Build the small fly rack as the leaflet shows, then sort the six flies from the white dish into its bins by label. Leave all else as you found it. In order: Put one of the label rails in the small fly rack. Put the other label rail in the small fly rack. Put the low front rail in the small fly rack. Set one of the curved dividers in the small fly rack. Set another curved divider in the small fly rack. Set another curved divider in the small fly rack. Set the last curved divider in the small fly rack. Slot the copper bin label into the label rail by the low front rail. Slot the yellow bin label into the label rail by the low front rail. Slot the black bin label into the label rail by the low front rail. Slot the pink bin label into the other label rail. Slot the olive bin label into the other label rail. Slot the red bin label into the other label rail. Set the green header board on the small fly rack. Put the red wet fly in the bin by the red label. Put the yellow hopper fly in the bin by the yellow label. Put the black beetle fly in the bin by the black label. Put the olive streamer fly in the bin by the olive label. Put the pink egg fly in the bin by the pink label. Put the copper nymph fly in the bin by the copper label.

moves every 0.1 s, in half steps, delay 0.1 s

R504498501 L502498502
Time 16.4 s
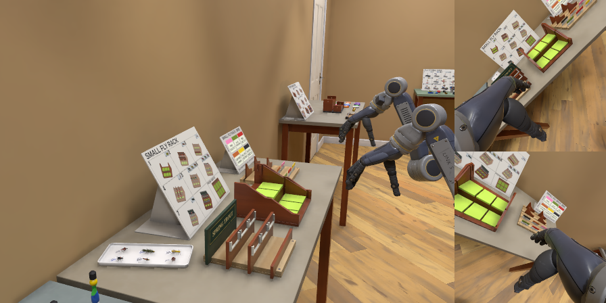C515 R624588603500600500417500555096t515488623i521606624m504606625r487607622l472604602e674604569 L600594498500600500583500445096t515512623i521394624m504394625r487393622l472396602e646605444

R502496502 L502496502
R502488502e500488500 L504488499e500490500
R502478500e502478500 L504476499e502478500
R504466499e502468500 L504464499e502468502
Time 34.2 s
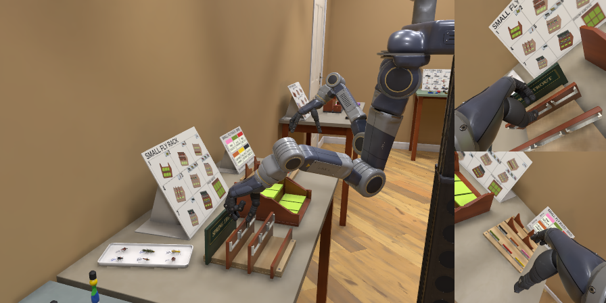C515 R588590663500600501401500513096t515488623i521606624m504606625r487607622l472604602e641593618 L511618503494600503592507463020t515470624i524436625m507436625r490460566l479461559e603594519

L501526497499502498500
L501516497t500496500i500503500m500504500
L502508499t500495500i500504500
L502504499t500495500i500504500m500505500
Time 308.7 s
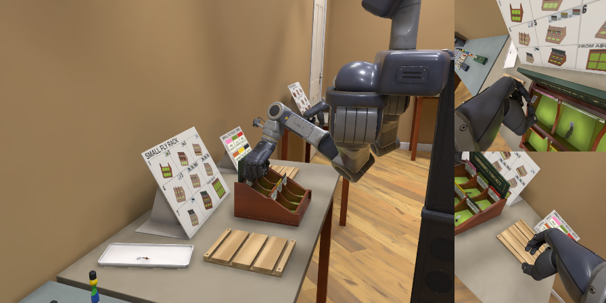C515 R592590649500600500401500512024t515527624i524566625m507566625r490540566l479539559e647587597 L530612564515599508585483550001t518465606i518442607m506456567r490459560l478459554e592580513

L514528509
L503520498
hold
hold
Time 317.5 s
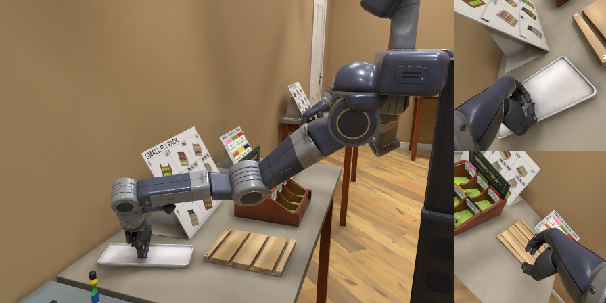C515 R592590649500600500401500512024t515527624i524566625m507566625r490540566l479539559e647586597 L443641491500600490503490401000t517465606i519444606m506456572r490460564l479461557e514583479

L501496494503466500500i499495502l500500502
L504494495503466500500
L504494495503466500500
L504494495502466503500m500500501
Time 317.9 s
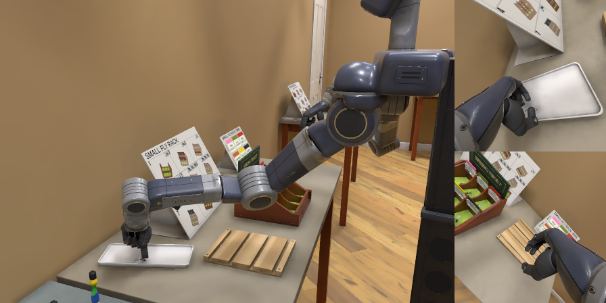C515 R592590649500600500401500512024t515527624i524566625m507566625r490540566l479539559e647587597 L444640490502600493529493405006t517468606i518438608m507456574r490460565l478461559e520588483

L504494495501468502500
L502494496503468500500
L502496496503466500500
L502496496503468500500e524508519
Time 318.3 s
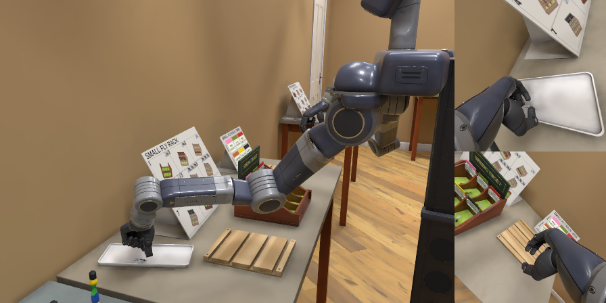C515 R592590649500600500401500512024t515527624i524566625m507566625r490540566l479539559e647587597 L444638490503600495553495415007t517468606i518438608m507457574r490460566l478461559e526592486

L502496496503474500500
L502496496501482502500
L502498496501490502500
hold
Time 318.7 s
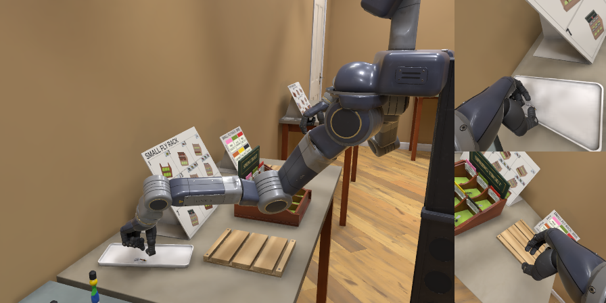C515 R592590649500600500401500512024t515527624i524566625m507566625r490540566l479539559e647587597 L444638489502600497567496426007t517468606i518438608m507457574r490460566l478461559e531593489

L502500499500500500500
hold
hold
hold
L499498496500494500500t500495500i500505500
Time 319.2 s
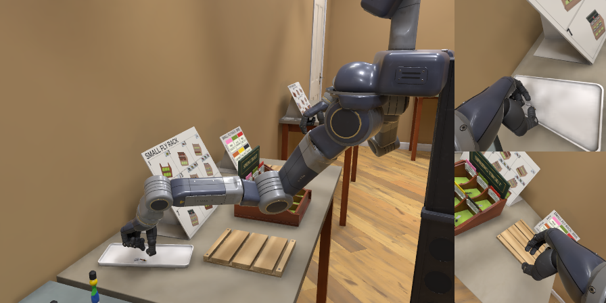C515 R592590649500600500401500512024t515527624i524566625m507566625r490540566l479539559e647587597 L444638490503600498567496426007t517468606i518438608m507457574r490460566l478461559e531594489

L498500494501488502500
L500502493501478502500i501505500
L501500492501470502500i501505500
L498500491501466504500t500499500i501505500
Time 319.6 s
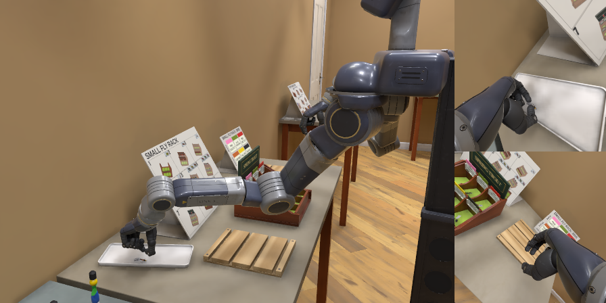C515 R592590649500600500401500512024t515527624i524566625m507566625r490540566l479539559e647587597 L444638489502600498574497433000t517464606i518442608m507457574r490460566l478461559e533595490

L498502491501466504500t500499500i500505500
L498502491502466503500t500498500i500504499
L500502490502466503500t500497500e522500516
L500502490500466503500t500496500e522498516
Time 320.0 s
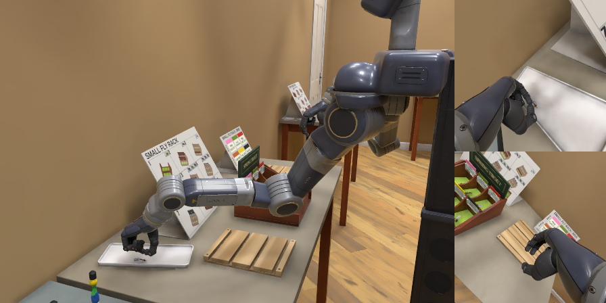C515 R592590649500600500401500512024t515527624i524566625m507566625r490540566l479539559e647587597 L443638487500600500589500454000t517462606i519448608m507457574r490460566l478461559e539597492

L498500491500464503500t500496500i500501500e520500513
L498500491502464503500t500499499i500501499e518500514
L498502494502468503500t501497498i501504498m500500498r500500498l501500499
L498514494501476502500m500500497r500500497l501500497
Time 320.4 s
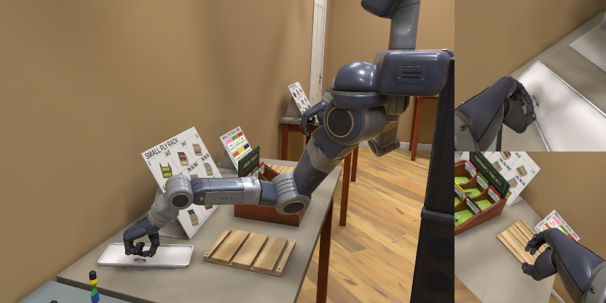C515 R592590649500600500401500512024t515527624i524566625m507566625r490540566l479539559e647587597 L443639486498600500598502480000t517460607i519448608m507457574r490460566l478461559e544597495

L499528496498486501500i501504498m500500497
L501526494498494501500m500500497r500500497l500500497
L502516496500498500500m500500497r500500497l500500498
L500508497m500500497l500499498
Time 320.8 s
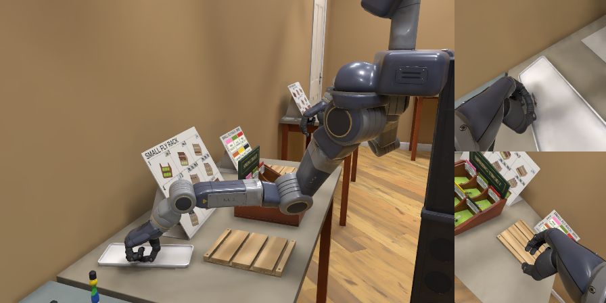C515 R592590649500600500401500512024t515527624i524566625m507566625r490540566l479539559e647587597 L443644485497600500600503493000t518460606i520449608m507456570r490460562l479461556e546597495

L500504497m500500497r500499498l500499498
Lm500500497
Lm500499498l500499499
L502500499r499499499
L502500506
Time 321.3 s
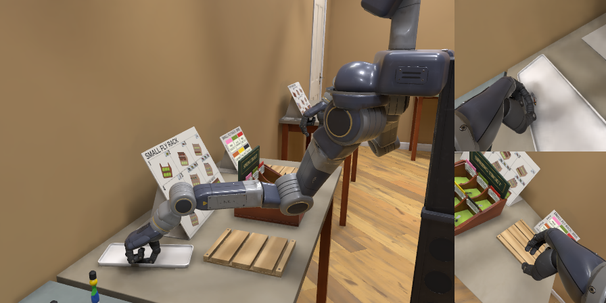C515 R592590649500600500401500512024t515527624i524566625m507566625r490540566l479539559e647587597 L443644485497600500600503493000t518460606i520449608m507456566r491459559l479459554e546598495

L504500515
L502500519
L502500519
L500500520
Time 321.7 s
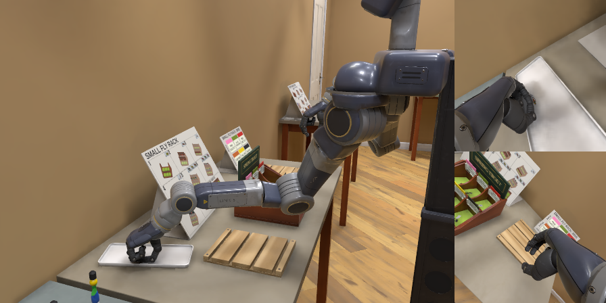C515 R592590649500600500401500512024t515527624i524566625m507566625r490540566l479539559e647587597 L443644488497600500600503493000t518460606i520449607m507455566r490458559l478459553e547597496

L499500518
L500500517
L503500518
L503500510
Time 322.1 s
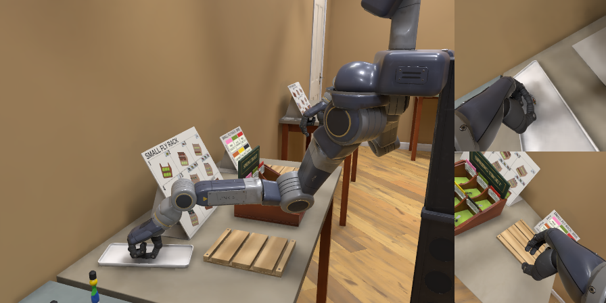C515 R592590649500600500401500512024t515527624i524566625m507566625r490540566l479539559e647587597 L443644493497600500600503493000t518460606i520449607m507455566r490458559l478459553e548597497

L501498502
L501488494
L500478493
L500482493501506502500t500500499i500500499m500501502r500500501l501501501
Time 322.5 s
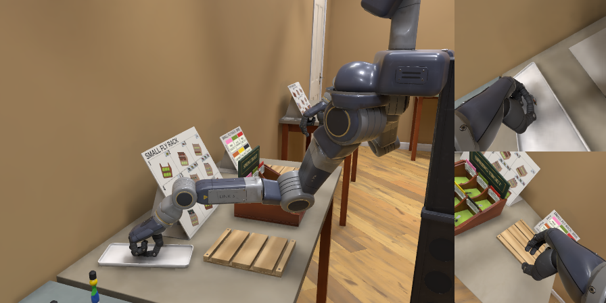C515 R592590649500600500401500512024t515527624i524566625m507566625r490540566l479539559e647587597 L443643494497600500600503493000t518460606i520449607m507455566r490458559l478459553e548596498

L499492496501516502500t500505500i499493500m500501505r500500503l501502503
L499496498500526500500t500508501i498489500m500501507r500501504l500501502
L497496500499532498500t500507501i498490501m499500506l501502503e480496493
L499496498499534498500t500505500m500500502r500500502l500501503
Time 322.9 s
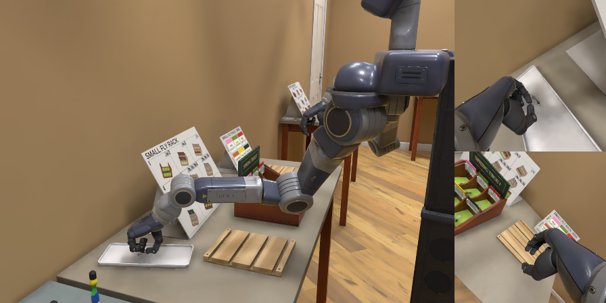C515 R592590649500600500401500512024t515527624i524566625m507566625r490540566l479539559e647587597 L443641494496600500598504481000t518464606i519443607m507457571r490459561l479460556e546597496

L499494498502534499500i500498500m500500501r500500502
L499494498502534499500m500500501r500500502
L499494498500534500500r500500502l500500501
L499496498500534500500r500500502
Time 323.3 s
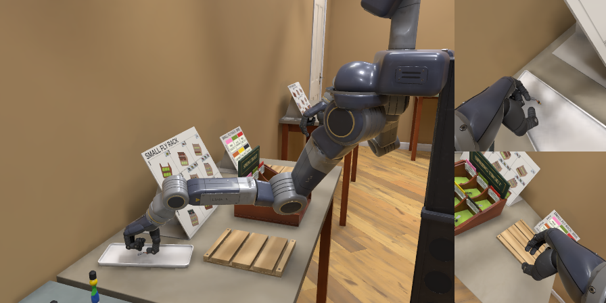C515 R592590649500600500401500512024t515527624i524566625m507566625r490540566l479539559e647587597 L442640494498600501589502454007t518469606i518437608m506457574r490459564l478461558e540596493

L497496500500534500500
L497494500500534500500
L497494500500534497500l501499501
L499496498500534497500
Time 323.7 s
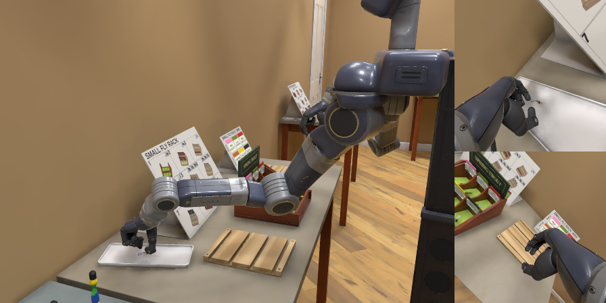C515 R592590649500600500401500512024t515527624i524566625m507566625r490540566l479539559e647587597 L442639495498600501575502434007t518469606i518437608m506457574r490459566l478462559e535595490

L499496498500532500500
L500494500500532500500
L500494500500534500500e464478489
L497494500500534500500
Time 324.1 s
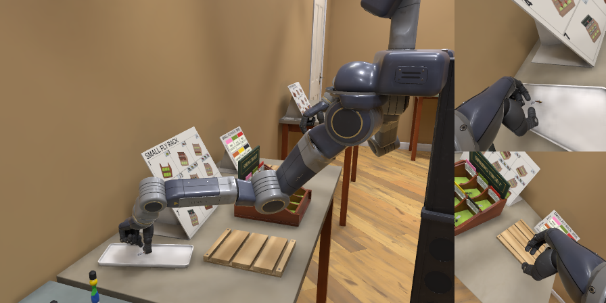C515 R592590649500600500401500512024t515527624i524566625m507566625r490540566l479539559e647587597 L441638495499600500556501417007t518469606i518437608m506457574r490459566l479461560e528592487

L497496500499534498500
L500496500500534497500
L500494500502532499500
L498496501500526500500
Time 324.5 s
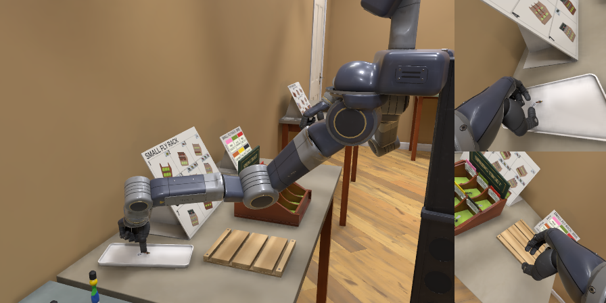C515 R592590649500600500401500512024t515527624i524566625m507566625r490540566l479539559e647586597 L441637495500600500532500405007t518469606i518437608m506457574r490459566l479461560e520587484

L500496500500520500500
hold
L500498497500502500500
hold
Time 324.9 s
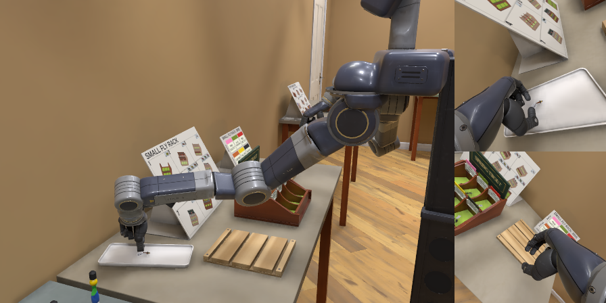C515 R592590649500600500401500512024t515527624i524566625m507566625r490540566l479539559e647586597 L440637496500600500518500402007t518469606i518437608m506457574r490459566l479461560e516584481

hold
hold
L504504502503504500500
L508510504503506500500
L510518507503510500500
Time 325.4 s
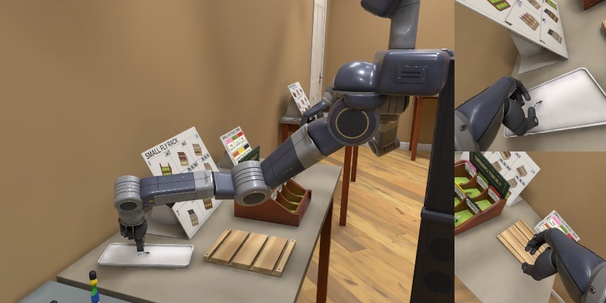C515 R592590649500600500401500512024t515527624i524566625m507566625r490540566l479539559e647586597 L441637496500600501516501401007t518469606i518437608m506457574r490459566l479461560e516584481

L513524510506512501500
L510526507506508501500
L506526501503504500500
L500520497
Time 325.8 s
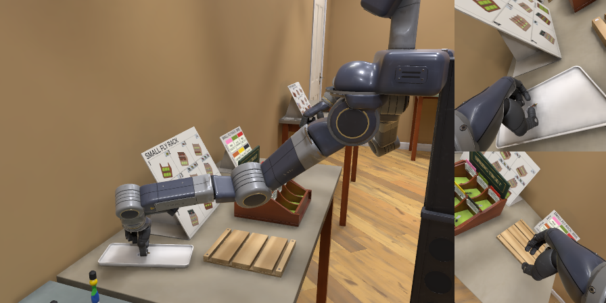C515 R592590649500600500401500512024t515527624i524566625m507566625r490540566l479539559e647586597 L443643499500600504509504400007t518469606i518437608m506457574r490459566l479461560e516585479

L500514497t500496500i500504500
L502508499i500505500
L502508499t500496501
L502508499499500498500i500504501
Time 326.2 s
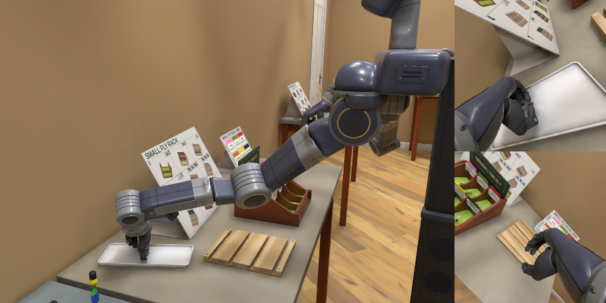C515 R592590649500600500401500512024t515527624i524566625m507566625r490540566l479539559e647586597 L442645498499600504509504400002t517466605i518441607m506457574r490459566l479461560e515585478

Li500504501
Lt500499501i500504501
Lt500498501i501504501
Lt500497500i501504500
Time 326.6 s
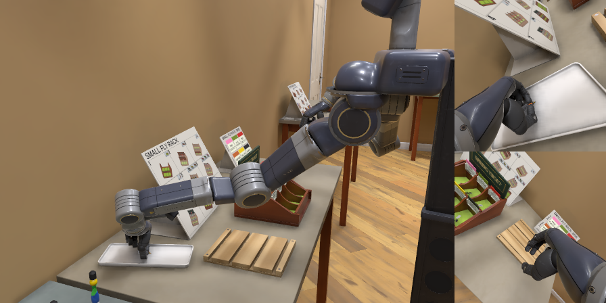C515 R592590649500600500401500512024t515527624i524566625m507566625r490540566l479539559e647586597 L442644499500600504509504400000t518464606i519445608m506457574r490459566l479461560e515585478

Lt500500499i500501499l500500499
Lt500499499i500501499m500500497r500500497l500500497
Li500501499
Lt501498500i500502500m500500497r500500497
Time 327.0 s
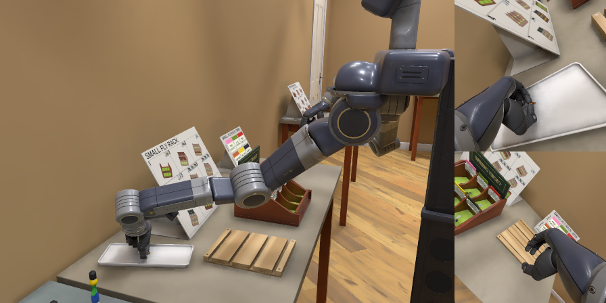C515 R592590649500600500401500512024t515527624i524566625m507566625r490540566l479539559e647586597 L442645499500600504509504400000t517463605i519446606m506457573r490459565l479461558e515585478

L502504496m500500497r500500497l500500498
L502500496
L502496496m500500497r500500497l501499498
L502492496
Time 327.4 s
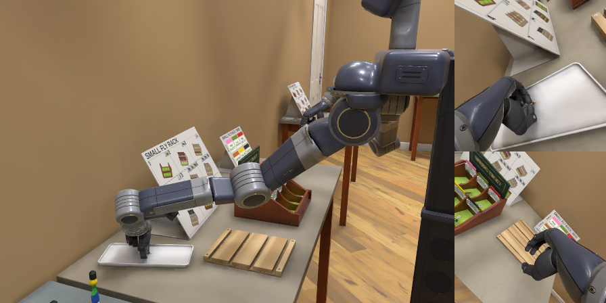C515 R592590649500600500401500512024t515527624i524566625m507566625r490540566l479539559e647586597 L442644499500600504509504400000t518463606i519447607m506456569r490460561l479460556e515585479

L503490498m500500498r500499498l500499498
L503494498r500499499l500500499
Lr500499500
Ll500500501
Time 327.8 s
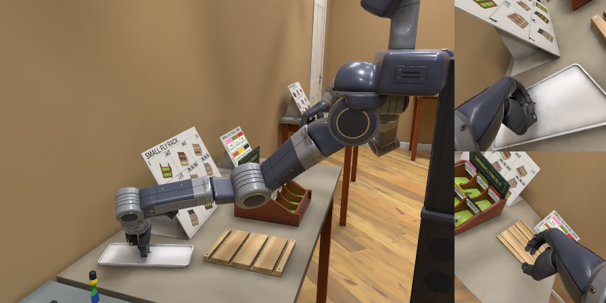C515 R592590649500600500401500512024t515527624i524566625m507566625r490540566l479539559e647586597 L443643498500600504509504400000t518463606i519447607m506456567r490459559l479460554e516585479

hold
L499502498
L500506500t500499500m500500501
L502504499i500501500m500500501
Lt500501500i500499500m500500499
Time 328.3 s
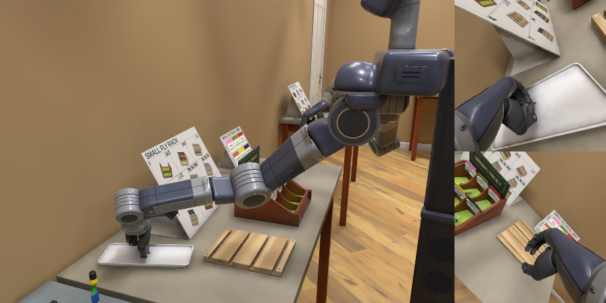C515 R592590649500600500401500512024t515527624i524566625m507566625r490540566l479539559e647586597 L442644499500600504509504400000t518463606i519447607m506456567r490458560l478459555e515585479

Lt500502500i500498500m500500499
Lt500504501i499496500
Lt500504500i499496500
Lt500502500i499495500m500500502r500501502l500501501
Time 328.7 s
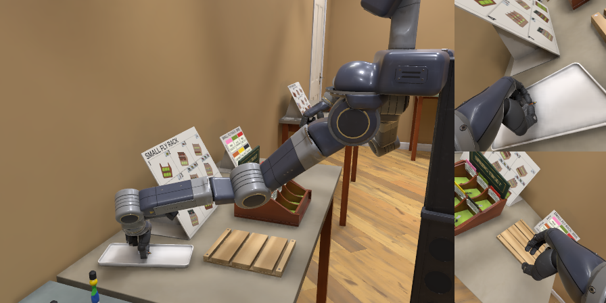C515 R592590649500600500401500512024t515527624i524566625m507566625r490540566l479539559e647586597 L442644499500600504509504400000t518465606i519444608m507456567r490458560l478459555e516585479

Lt500502500
Lm500500502
Lt500501500
Lt500499500
L506500498t500499500
